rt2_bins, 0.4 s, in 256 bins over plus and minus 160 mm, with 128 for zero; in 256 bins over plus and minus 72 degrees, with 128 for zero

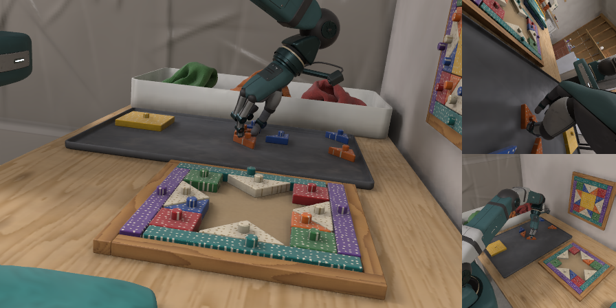R 549 226 824, -21 20 -96, -70 -72 0, 11, tips 15 29 124, 15 65 125, 7 44 74. Base. Camera 586 -661 1033, -7 96 -28, 99 10 9

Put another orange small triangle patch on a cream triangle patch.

0 128 128 127 128 128 128 239 128 132 128 128 125 128 128 128 128 128 128 128
